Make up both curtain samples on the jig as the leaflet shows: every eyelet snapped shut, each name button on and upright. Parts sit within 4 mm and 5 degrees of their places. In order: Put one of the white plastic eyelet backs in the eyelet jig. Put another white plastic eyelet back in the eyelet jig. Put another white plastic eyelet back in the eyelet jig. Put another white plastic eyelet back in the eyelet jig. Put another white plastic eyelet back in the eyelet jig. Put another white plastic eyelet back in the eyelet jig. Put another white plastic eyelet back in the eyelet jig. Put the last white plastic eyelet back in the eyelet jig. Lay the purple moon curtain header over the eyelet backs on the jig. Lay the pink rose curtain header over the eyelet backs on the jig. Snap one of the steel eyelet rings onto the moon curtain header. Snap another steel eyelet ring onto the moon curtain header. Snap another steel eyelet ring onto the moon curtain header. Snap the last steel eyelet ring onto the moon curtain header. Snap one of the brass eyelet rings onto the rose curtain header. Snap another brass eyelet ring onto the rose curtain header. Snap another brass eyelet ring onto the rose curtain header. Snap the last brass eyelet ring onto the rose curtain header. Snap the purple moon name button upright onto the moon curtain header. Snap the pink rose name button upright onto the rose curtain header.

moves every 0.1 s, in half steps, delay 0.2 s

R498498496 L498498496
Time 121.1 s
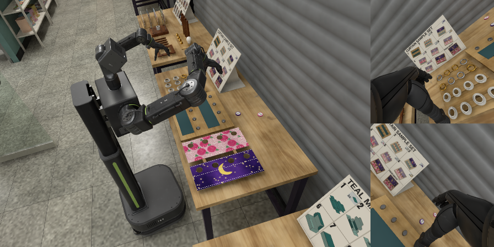C545 R514701544499600500592500540081t513490603i518589604m503589605r489590602l476588586e490664458 L438710625500600500408500461081t513510603i518411604m503410605r489410602l476412586e347695621

hold
Li501500500r500509501l500502501
Lm501500500r500536496l502520506
Li502500500m502500500r502553473l505545497
Lr502542457l506551473
Lr502518463l503530461
Ll502509470
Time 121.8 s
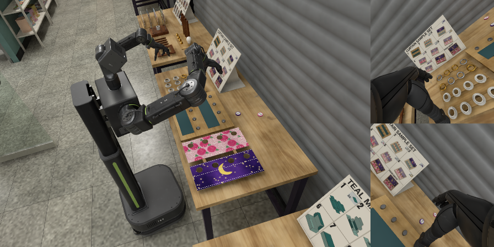C545 R514701543499600500592500540081t513490603i518589604m503589605r489590602l476588586e490664458 L438710625500600499408500461081t513510603i519411604m505410605r490459586l480448588e347695621

Ll500500489
Lr500500496l501500496
R501502488500498500500 Ll500499498
R503504474500496500500e497488475 Lr500500498l500500499
R507508450500492500500e492480448 Ll500500499
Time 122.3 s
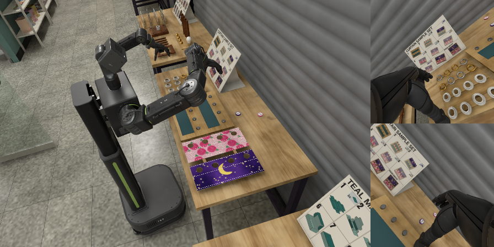C545 R514701543499600500592500540081t513490603i518589604m503589605r489590602l476588586e490664458 L438710625500600499408500461081t513511603i520411604m505410605r491467557l482468551e347695621

R511512428500488500500e487472424
R516516405500484500500e484476403
R518518391500482500500
R519520384501482502500e484514381
R519520379501480502500
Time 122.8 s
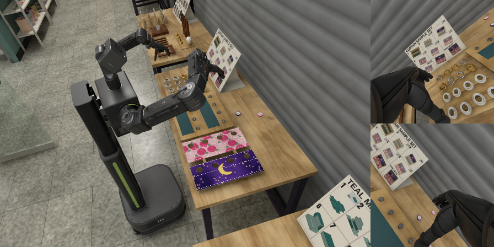C545 R517703532500600500588500547081t513490603i518589604m503589605r489590602l476588586e488660447 L438710625500600499408500461081t513511603i520411604m505410605r491467556l482467550e347695621

R518522378500480500500
R517522376500480500500 L499498498
R517522376500480500500
R517522376498480501500
R519522379498478501500
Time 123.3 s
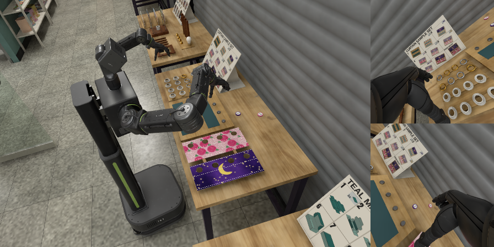C545 R520708508500600501581500559081t513490603i518589604m503589605r489590602l476588586e484666422 L438710625500600499408500461081t513511603i520411604m505410605r492467556l482467550e347695621

R519522381498480501500
R519522381500480500500
R519522379500480500500
R519524379500480500500
R519522379498480501500
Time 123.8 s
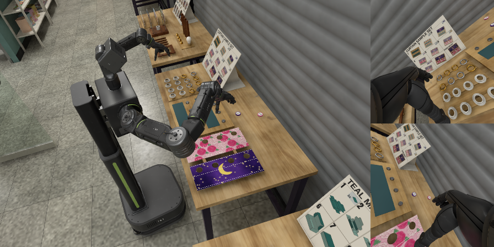C545 R525712483500600501571500570081t513490603i518589604m503589605r489590602l476588586e475678402 L438710625500600499408500461081t513511603i520411604m505410605r491467556l482467550e347695621

R519522381498478501500
R519522381498478501500
R519522388500480500500
R514520402500484500500
R509514420499486498500
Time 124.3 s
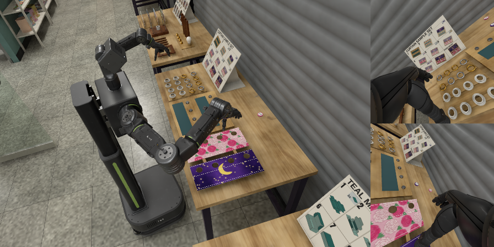C545 R529717459499600500560500580081t513490603i518589604m503589605r489590602l476588586e464687391 L438710625500600499408500461081t513511603i520411604m505410605r491467556l482467550e347695621

R508510438497490499500
R505506460
R502504477498496501500
R500500491500498500500
hold
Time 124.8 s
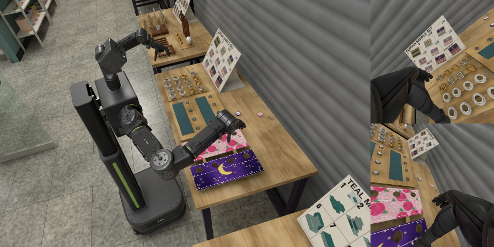C545 R531720445499600500553500584081t513490603i518589604m503589605r489590602l476588586e458690387 L438710625500600499408500461081t513511603i520411604m505410605r491467556l482467550e347695621

hold
hold
hold
hold
R497498499
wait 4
L500504500
L502508499
L505514497497502499500
L507520496497504499500e503512501
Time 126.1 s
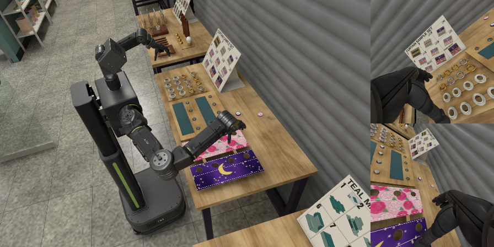C545 R531720444499600500553500585081t513490603i518589604m503589605r489590602l476588586e458690387 L438710625500600499408500461081t513511603i520411604m505410605r491467556l482467550e347695621

Re500498500 L511526495496504497500
R497498499 L515530495496506497500e508522503
Re500492500 L518534491494506496500
L521540488494508496500e515530504
Re500490500 L525542483494510496500e517528503
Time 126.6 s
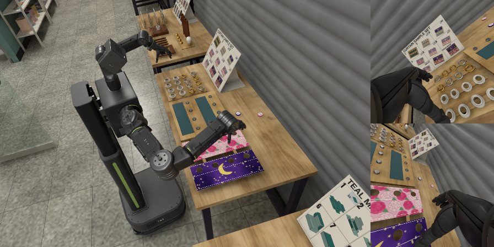C545 R531720444499600500553500585081t513490603i518589604m503589605r489590602l476588586e458690387 L440714624501600498407500463081t513511603i520411604m505410605r491467556l482467550e348696621

L530546479494512496500e522534505
L535546472494514496500e525524506
L539550465494516496500e528524506
L540550460496518496500e530522507
L543548456498520496500e535520507
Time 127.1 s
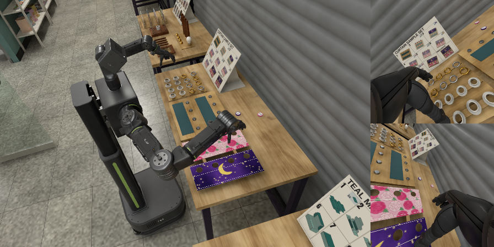C545 R531720444499600500553500585081t513490603i518589604m503589605r489590602l476588586e458690387 L446723620502600493405500469081t513511603i520411604m505410605r491467556l482467550e351701622

L543546452498520496500e538516508
L542544450498522496500e539510507
L540542449501522497500e540504509
L536540451502522499500e538498510
L532538453504522498500e538494508
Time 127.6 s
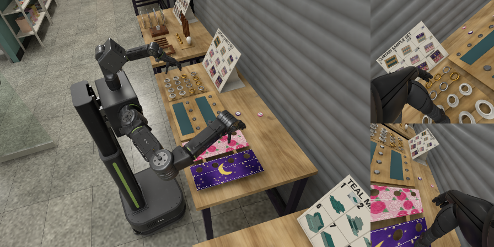C545 R531720444499600500553500585081t513490603i518589604m503589605r489590602l476588586e458690387 L455733612503600491402501482081t513511603i520411604m505410605r492467556l482467550e358705623

L528534457504522500500e535490507
L523530462506520499500e532486506
L517528467507518501500e530484507
L513526471507516501500e525484506
L509522478507514501500e522484505
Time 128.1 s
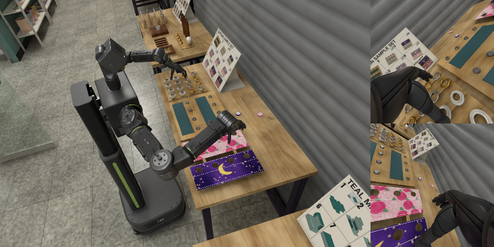C545 R531720444499600500553500585081t513490603i518589604m503589605r489590602l476588586e458690387 L462740602502600493400502498081t513511603i520411604m505410605r491467556l482467550e366704625

L505518484505512502500
L503516487505510502500e515486504
L503512492
L502508495503504501500
hold
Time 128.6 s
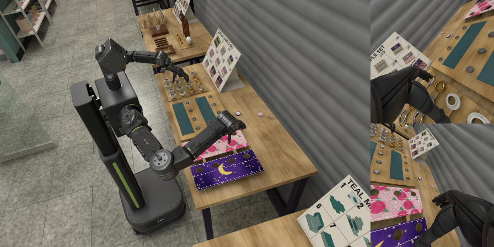C545 R531720444499600500553500585081t513490603i518589604m503589605r489590602l476588586e458690387 L464745598500600498400500508081t513511603i520411604m505410605r491467556l482467550e370700626

L497500499
hold
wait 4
L496498500
hold
hold
